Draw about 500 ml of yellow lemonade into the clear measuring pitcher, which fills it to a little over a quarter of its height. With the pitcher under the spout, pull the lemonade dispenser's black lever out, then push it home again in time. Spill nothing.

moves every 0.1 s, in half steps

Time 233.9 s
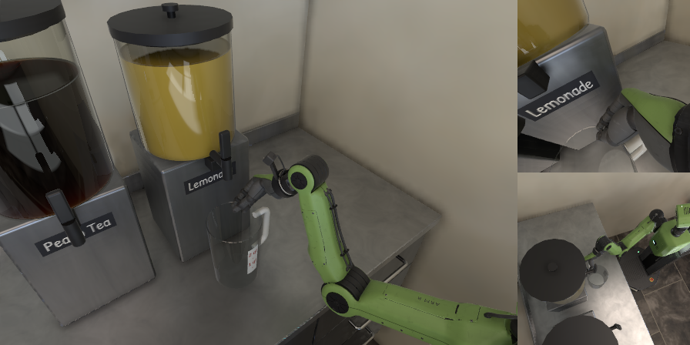C538 R487641395427564476495530595003t514536625i521551626m503556625r488556620e550665352

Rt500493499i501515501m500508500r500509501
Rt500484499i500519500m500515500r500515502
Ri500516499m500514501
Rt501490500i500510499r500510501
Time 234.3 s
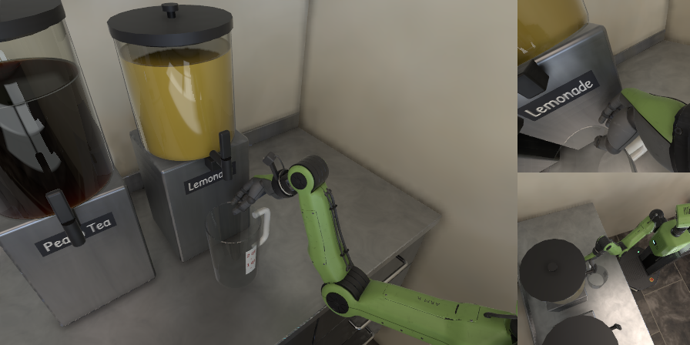C538 R487641395427564476495530595031t514523624i521569626m503570625r488570621e550665352

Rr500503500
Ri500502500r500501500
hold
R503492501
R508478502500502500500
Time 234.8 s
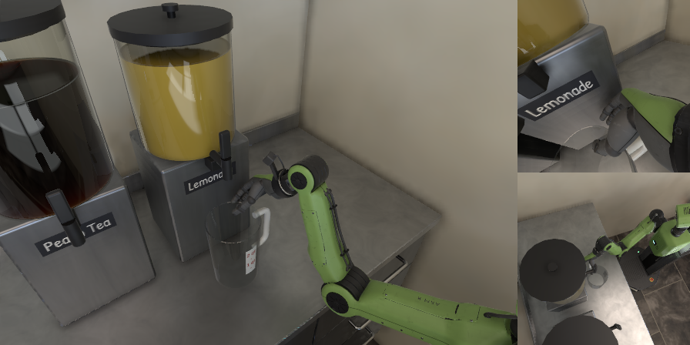C538 R487640395427564476495530595038t515520624i521573625m503573626r488574621e550665352

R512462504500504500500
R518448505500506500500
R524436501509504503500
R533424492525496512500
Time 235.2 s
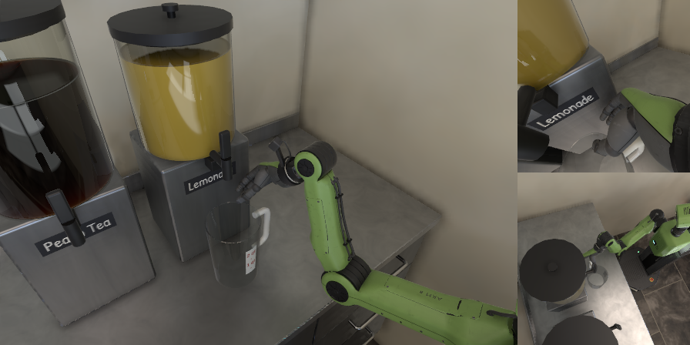C538 R491630396426564480498528596038t515520624i521573625m503573626r488574621e550658355

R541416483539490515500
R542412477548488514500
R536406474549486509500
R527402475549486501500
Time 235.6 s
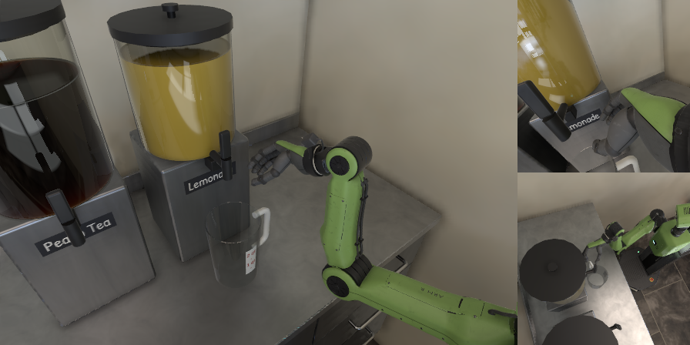C538 R499610392421560494488495599038t515520624i521573625m503573626r488574621e550655357

R512396478546484494500
R493392483539484484500
R477394484528486474500
R466400484520486468500
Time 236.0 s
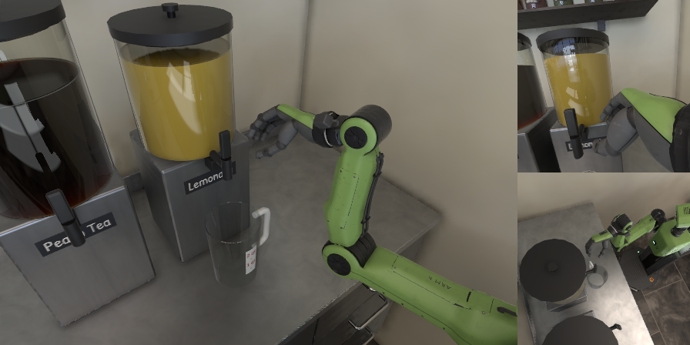C538 R499588389428569504475469592038t515520624i521573625m503573626r488574621e548636358

R458412480516486466500
R455430472515486468500
R459452470518484476500
R465472473521484491500
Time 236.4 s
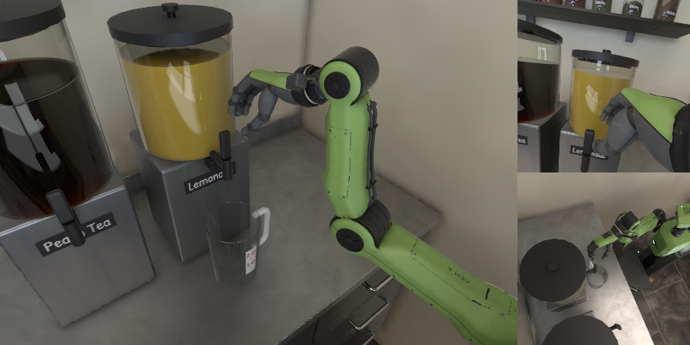C538 R491573383446584507457466583038t515520624i521573625m503573626r488574621e548612353

R475486480520486501500
R484494487517488508500
R492498491512492507500
hold
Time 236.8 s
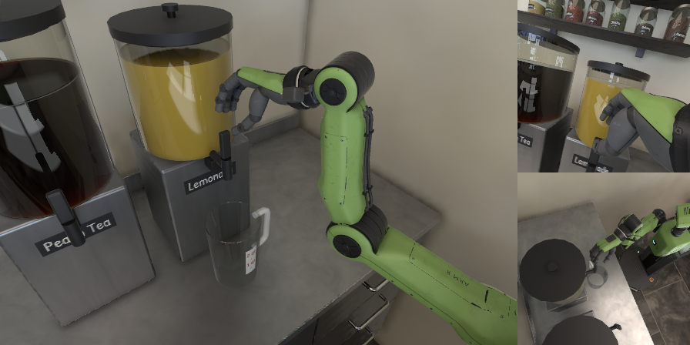C538 R487571380443581513451454575038t515520624i521573625m503573626r488574621e546614351

R499500498501500502500
hold
hold
hold
R502500499
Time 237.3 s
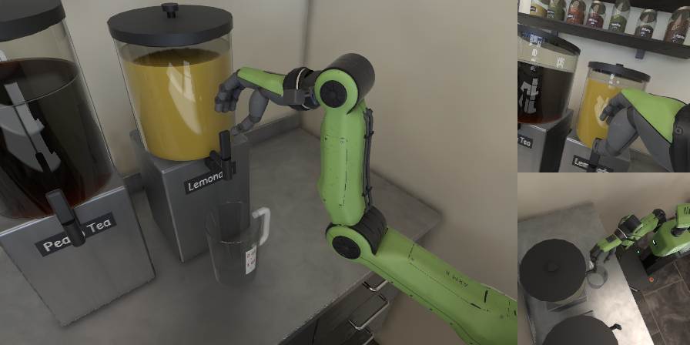C538 R487571380442581513452454574038t515520624i521573625m503573626r488574621e545614351

R502502499
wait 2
R500500500
hold
R500502500500500500500
R498512504
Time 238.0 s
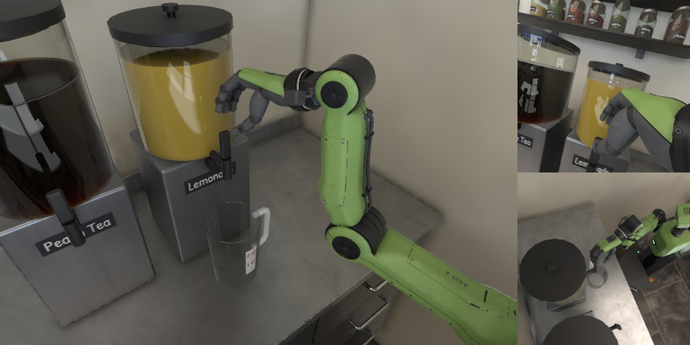C538 R487571380442581513452454574038t515520624i521573625m503573626r488574621e545615351

R493524507500498500500
R491536508500496500500
R491540508500496500500
R491538508500496500500
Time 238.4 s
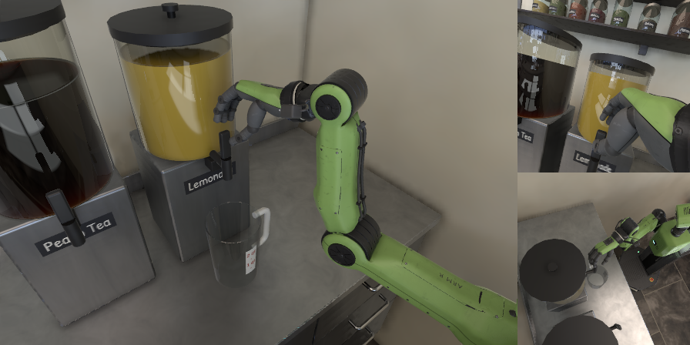C538 R485578382442581511450454573038t515520624i521573625m503573626r488574621e544622351

R493532507
R496528505500498500500
R497520502500498500500
R498512501
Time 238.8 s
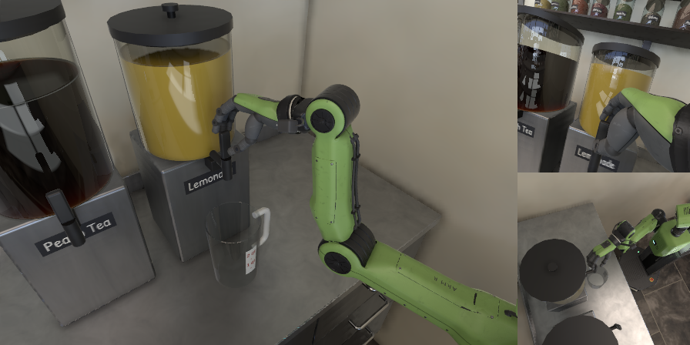C538 R484584383442581510449454572038t515520624i521573625m503573626r488574621e543627351

hold
R500500500
hold
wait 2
R506500491t500505500i500495500m501494499r500495500
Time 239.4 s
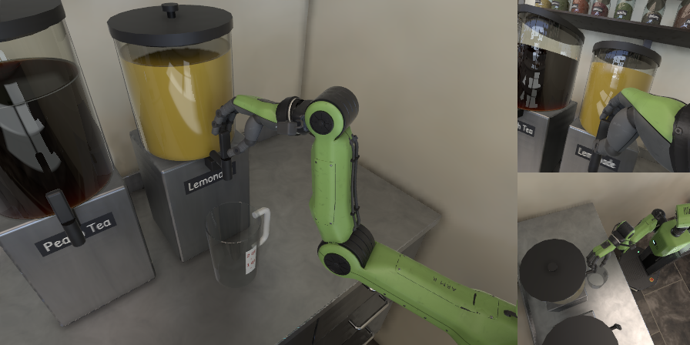C538 R484585383442581510449454572038t515520624i521573625m503573626r488574621e543628351

R512504482500498500500
R517512475500496500500i500495500m500494500r500495500
R520518472500494500500t500503500i500501500m500496500r500496500
R516520477t500503500i500502500
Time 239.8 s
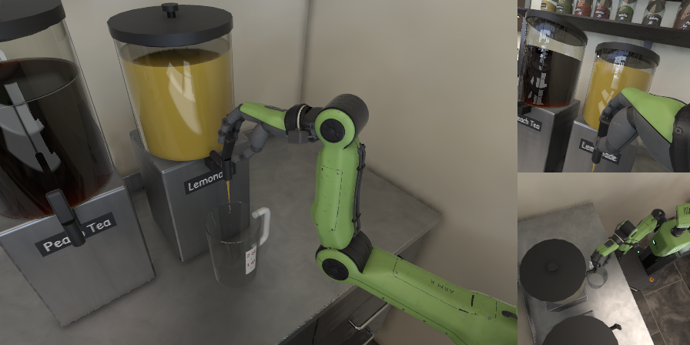C538 R488587378441580509447453571028t515525624i521569626m504567626r488568621e542631350

R511518483499496498500i500502500m500500499
Rt500503499i500496499m500499499r500495500
Rt501513496i499488497m500494498
R499504498t502526491i499482495m500488497
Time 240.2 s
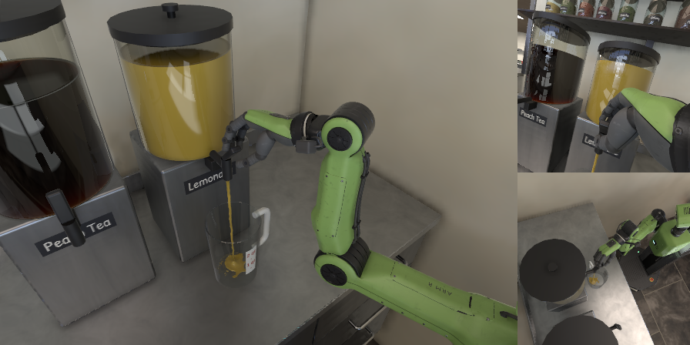C538 R489589376441580508446453570026t516528624i521569625m504570625r488564622e542634350

Rt504535484i499477492m500484495
Rt503524488m501486495
Rt502515493i500482494m501487496r500499500
Rt501507497i500487496m501489497
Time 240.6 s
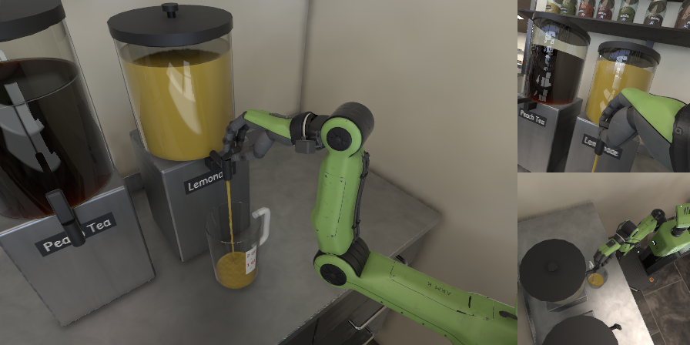C538 R489589376441580508446453570009t516542620i521565625m504568625r488562621e542634350

Rt500499500i500491498m500492498
Rt499495502i499494499m500493499
Rt499493502i499496499m500494499
Rt500493502i499497499m500495499
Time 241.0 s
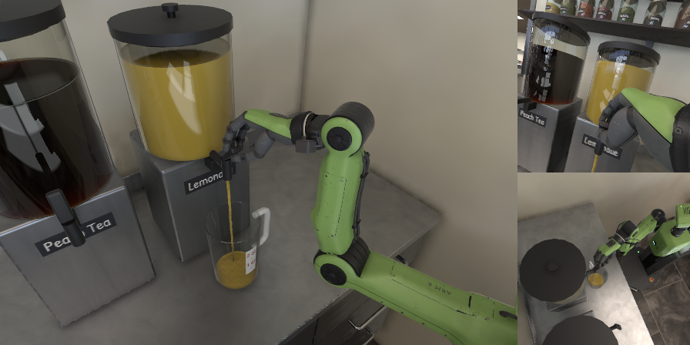C538 R489589376441580508446453570014t516538621i521566625m504568626r488561621e542634350

Rt499490503i500499500m500497499r500505500
hold
Rm500495499
Ri500496500
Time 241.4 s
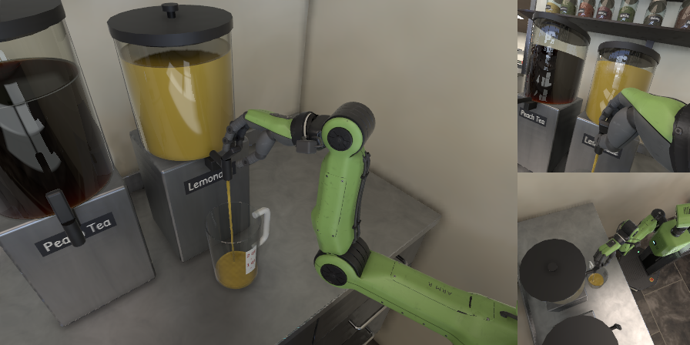C538 R489589376441580508446453570025t515529624i521568626m504569626r488565621e542634349

Rm500493499
Ri500495500m500492499
Ri500495499m500492498
Ri500494499m500491498
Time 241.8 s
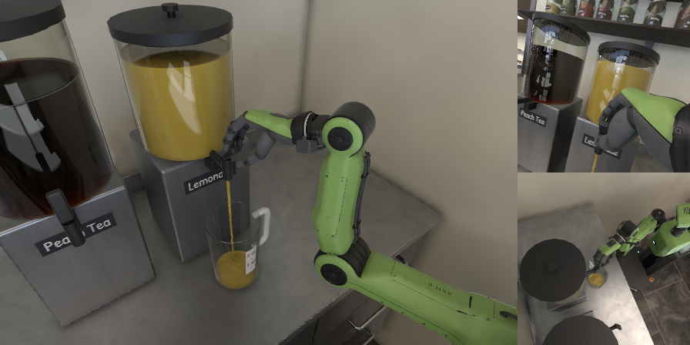C538 R489588376441580508446453570025t515528624i521567626m504569626r488566621e542634349

Rm500491497
Rm500490497
Ri500494498m500490497
Rm500490497
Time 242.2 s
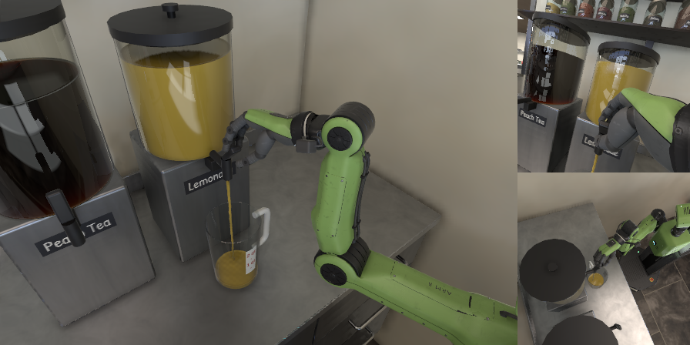C538 R489588376441580508446453570025t515528624i521567626m504568626r488566621e542634349

Rm500489497
Ri499494498m500489496
hold
Rm501488496
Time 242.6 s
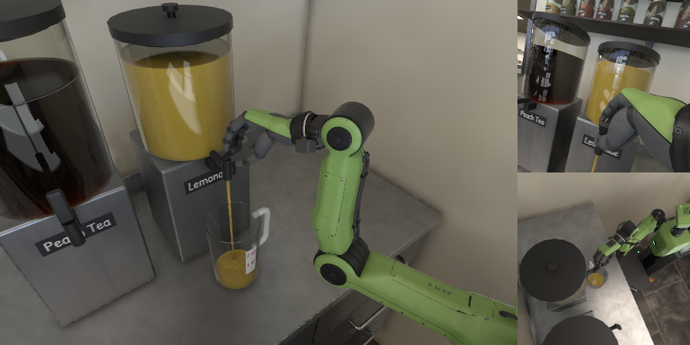C538 R489588376441580508446453570024t515528624i521566625m503568626r488566621e542634349

Ri500494499
Rm501488496
hold
Rm500487496
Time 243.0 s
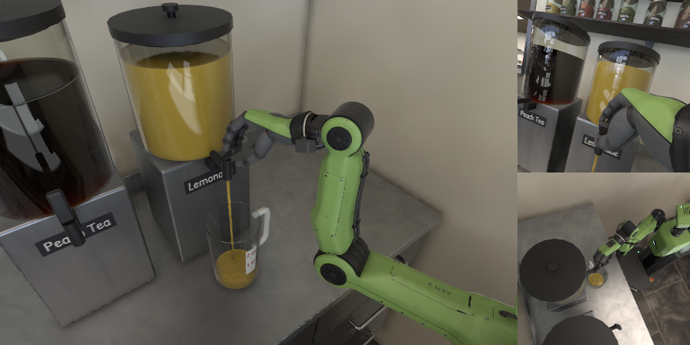C538 R489589376441580508446453570024t515528624i521566625m504567626r488566621e542634350

Ri500493499
hold
Rm501486495
hold
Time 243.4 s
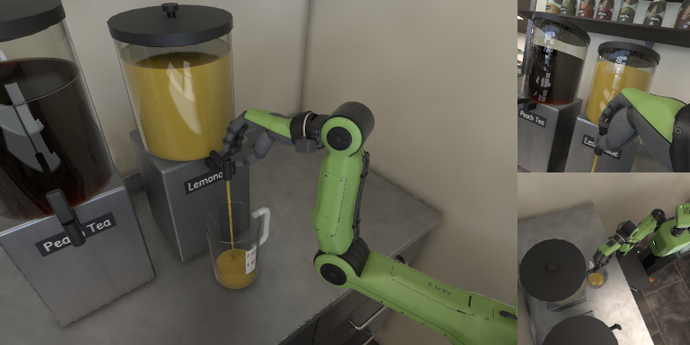C538 R489588376441580508446453570023t515528624i521565626m504567626r488566621e542634349

Ri499494498
Rm500486495
hold
Rm500485495
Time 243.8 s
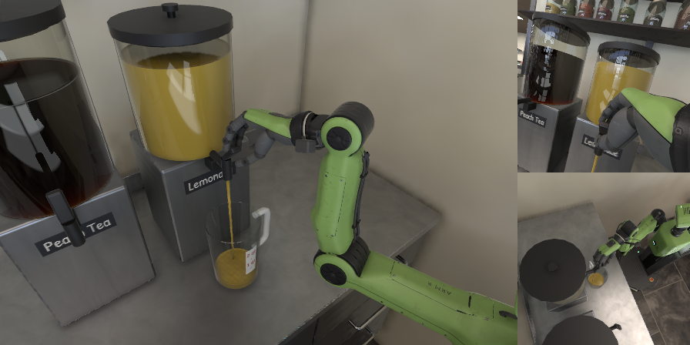C538 R489588376441580508446453570023t515528624i521565625m504567626r488566621e542634349

hold
Rm501485494
Ri500494498
hold
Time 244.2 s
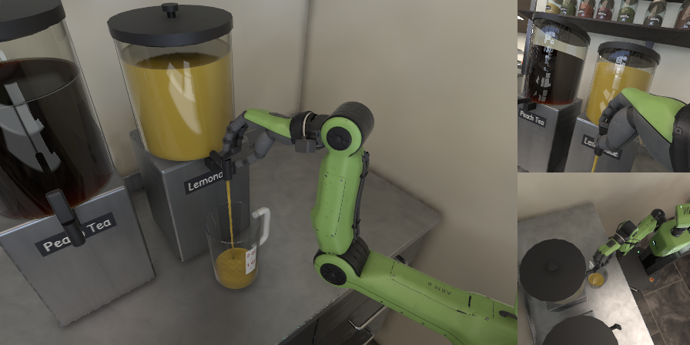C538 R489588377441580508446453570023t515528624i521565625m504567626r488566621e542634349

hold
Rm500485494
hold
hold
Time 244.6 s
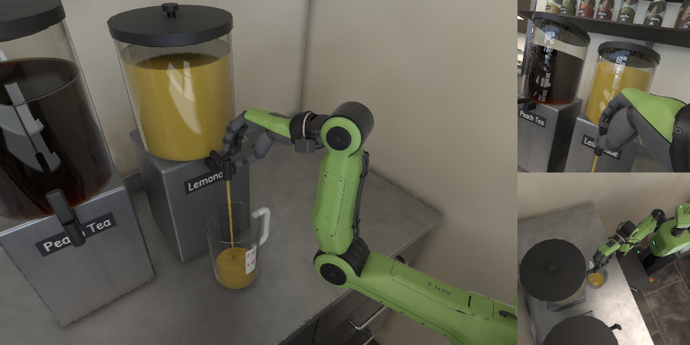C538 R489588377441580508446453570023t515528624i521565625m504566625r488566621e542634350

Rm501484494
hold
Ri500495499
hold
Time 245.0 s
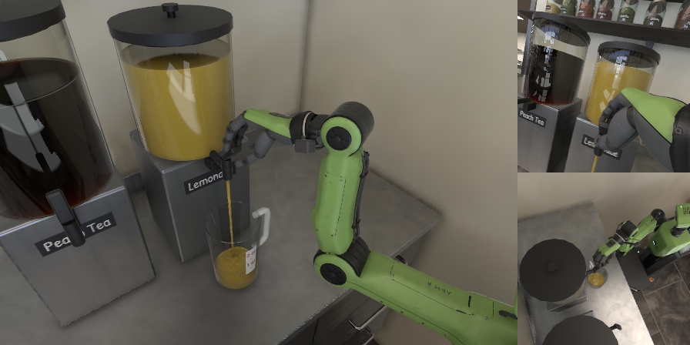C538 R489588377441580508446453570023t515528624i521565625m504566625r488566621e542634350

hold
Rm500484493
hold
Rm500483493
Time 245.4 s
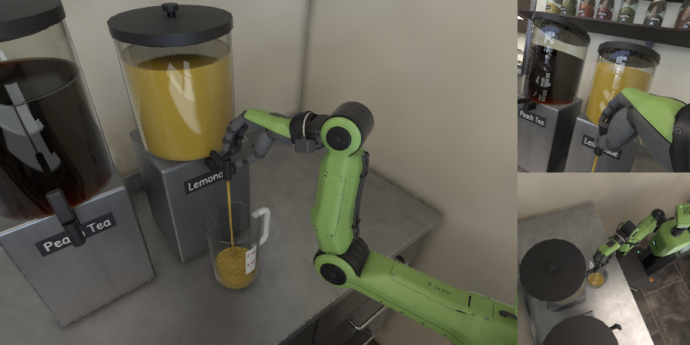C538 R489588377441580508446453570023t515528624i521565625m504566625r488566621e542634350

hold
hold
hold
Ri500495499m501483493
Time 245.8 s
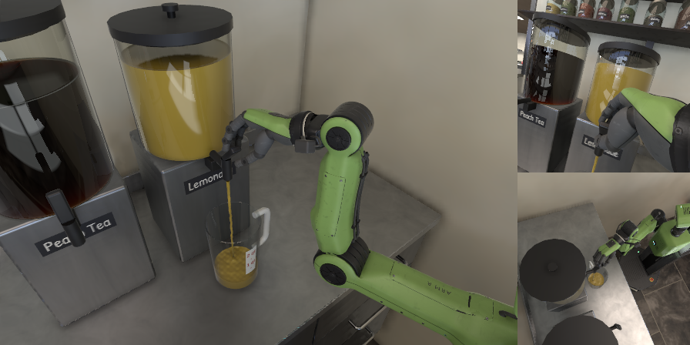C538 R489588377441580508446453569023t515528624i521565625m503566625r488566621e542634349

hold
hold
hold
hold
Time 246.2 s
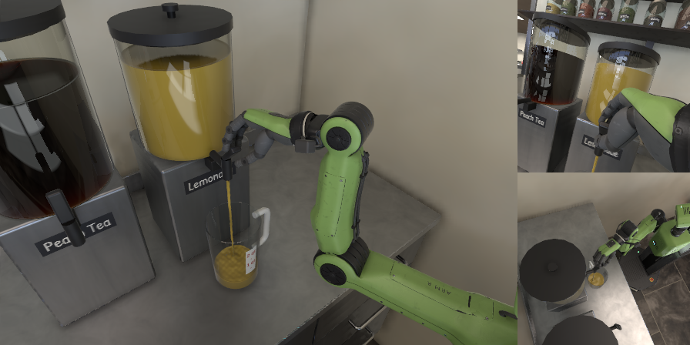C538 R489588377441580508446453569023t515528624i521565625m504566625r488566621e542634349

Ri499496499m501482493
hold
hold
hold
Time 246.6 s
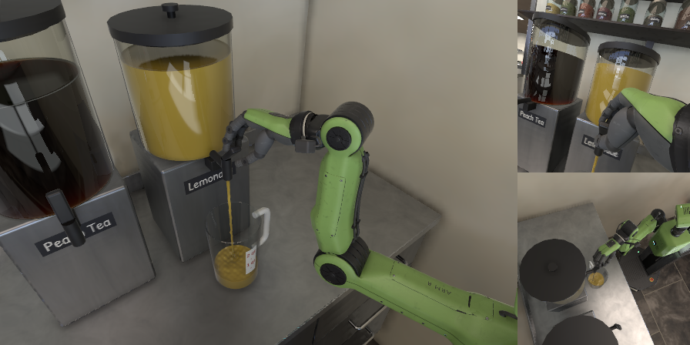C538 R489588377441580508446453570023t515528624i521565625m504566625r488566621e542634349

hold
Rm501482492
hold
Ri500496500
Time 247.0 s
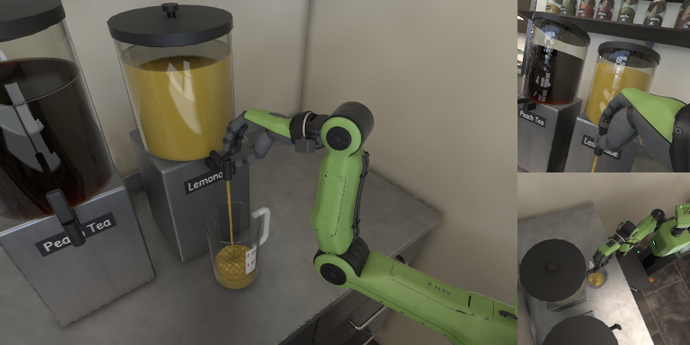C538 R489588377441580508446453570023t515528624i521565625m505566625r488566621e542634350

hold
Rm500482492
Ri500496499
Rm500481492
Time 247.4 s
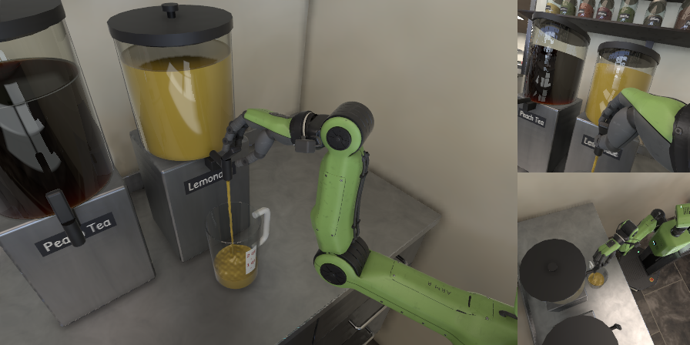C538 R489588377441580508446453570023t515528624i521565626m505566625r488566621e542634350

hold
Rm500481492
hold
Ri500496498
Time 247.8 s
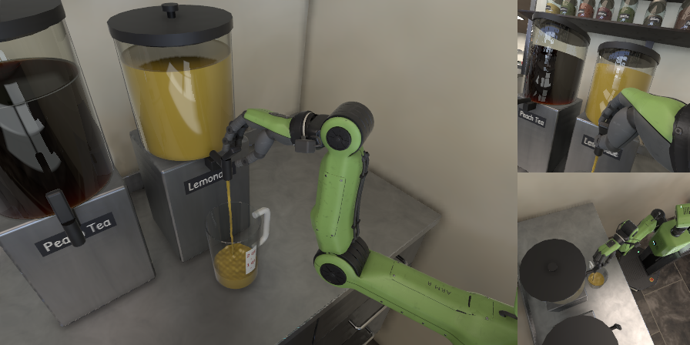C538 R489588377441580508446453570023t515528624i521565626m504566625r488566621e542634349

hold
Rm500481492
Ri500497499
hold
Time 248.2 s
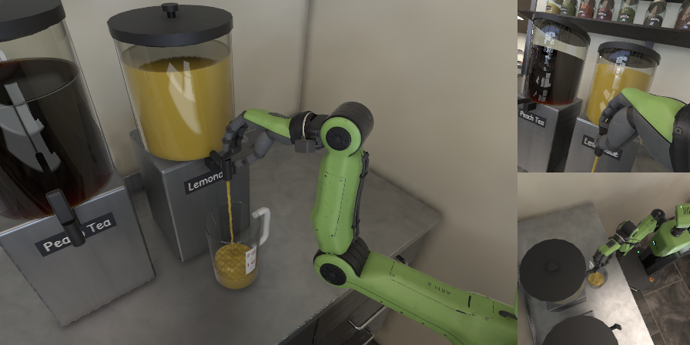C538 R489588377441580508446453569023t515528624i521565625m503566625r488566621e542634349

hold
hold
hold
Ri500497500m502480492
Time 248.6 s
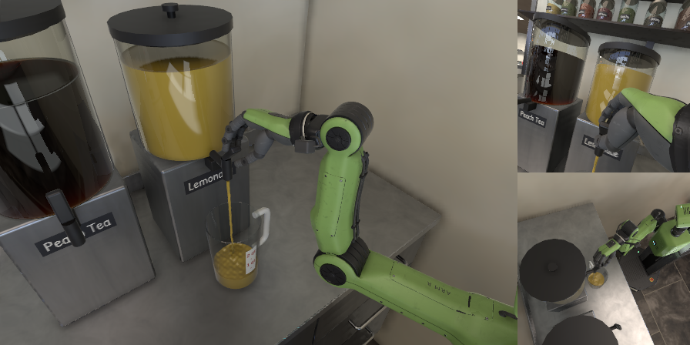C538 R489588376441580508446452569023t515528624i521565625m503566625r488566621e542634349

hold
hold
hold
Rm500480491
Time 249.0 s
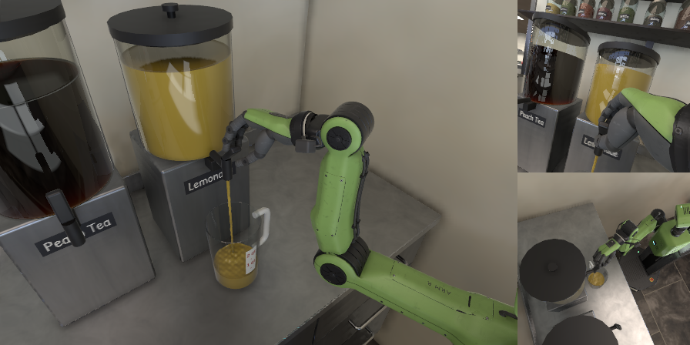C538 R489588377441580508446453570023t515528624i521565626m505566626r488566621e542634350

hold
hold
hold
hold
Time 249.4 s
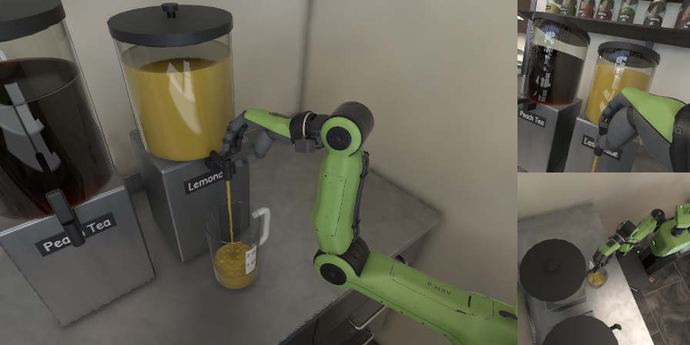C538 R489588377441580508446453570023t515528624i521565625m504566626r488566621e542634350

hold
hold
hold
hold
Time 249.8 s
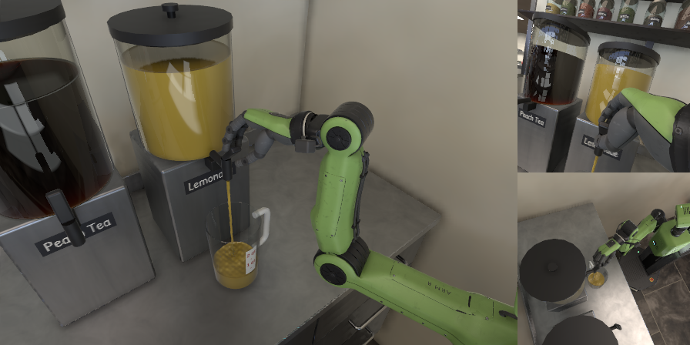C538 R489588377441580508446453570023t515528624i521565625m504566626r488566621e542634349

hold
hold
Rm500480490
Ri499498499
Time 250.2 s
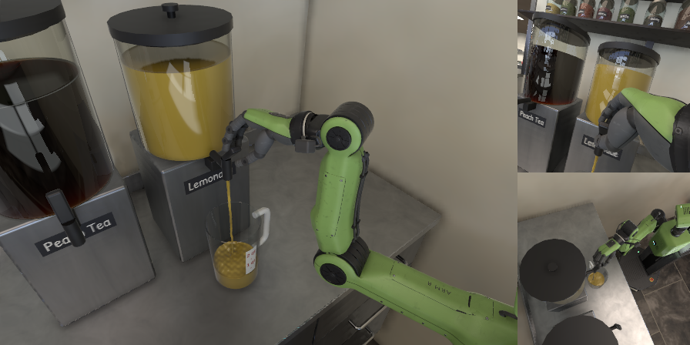C538 R489588377441580508446453569023t515528624i521565625m504566625r488566621e542634349

hold
Rm502479490
hold
hold
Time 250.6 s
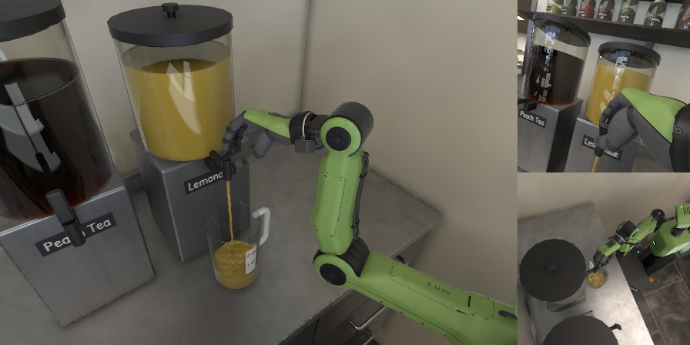C538 R489588377441580508446452569023t515528624i520565625m504566625r488566621e542634349

hold
R494494506498502497500t500502500i501500500m500491497r500495500
R486482519496506498500t501511497i500495499m500494498
R480478528497506499500t503525491i500488496m500496498
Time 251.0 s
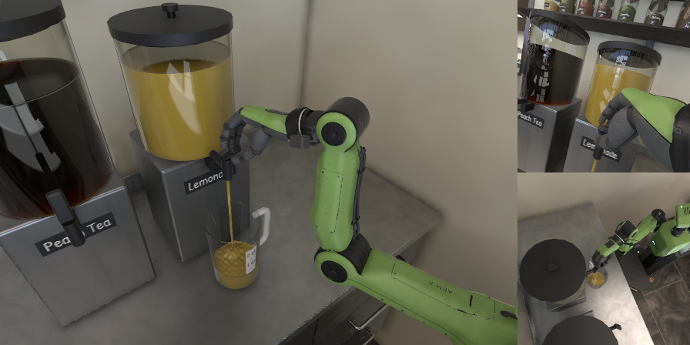C538 R487587378442581509446454571016t515530624i521564625m504558623r488562622e542631350

R479482533500506500500t505537482i499480492m501495498r500497500
R478494531t504529486i499484494m501492497
R483498525501502502500t502524489i499482493
Rt501521491i500480492m500491496
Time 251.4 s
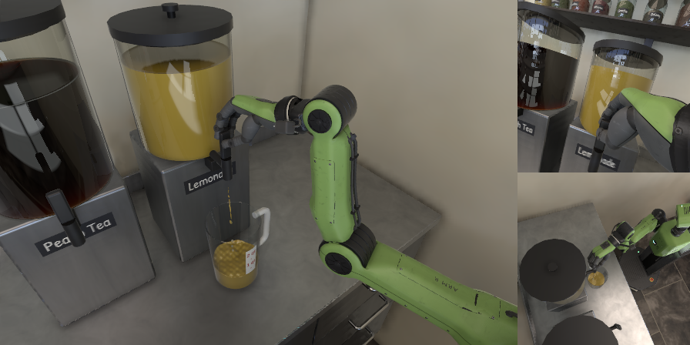C538 R484585383443581510448454572006t517539621i520561625m504560624r488559622e543627351

R490502514t500519492i500485494m500493496
Rt499515494i501489495m500495497
R492502513t498511496i500492497m500497498
R492502513t499507498i500495498m500498499
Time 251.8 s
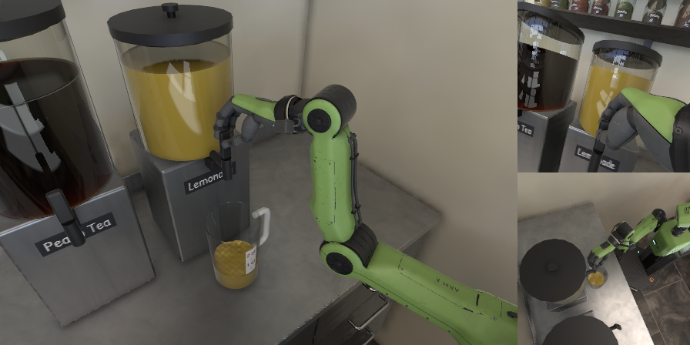C538 R483584383442581510448454572008t517537622i521560624m504558623r488559622e544627352

R493496512501502502500t500503499i499498500m500499500
R494488509t500501499i499501500m500501500r500501500
R494476506500502500500t501501499i500503500m500503500r500503500
R498464501500504500500t501502498i500505500m500505500r500504500
